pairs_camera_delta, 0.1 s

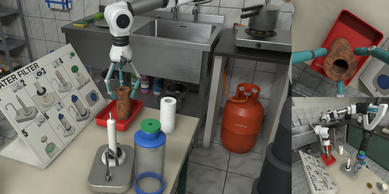R -89 -12 1052, 0 87 49, -94 -17 30, 59, tips 0 -36 199, 31 18 199, -30 18 199. Camera 618, 0 -87 -49

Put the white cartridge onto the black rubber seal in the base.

position x=+0 y=+0 z=+0 grip=+21 thumb thumb_x=+0 thumb_y=-10 thumb_z=+0 index index_x=+10 index_y=+6 index_z=+0 middle middle_x=-10 middle_y=+5 middle_z=+0
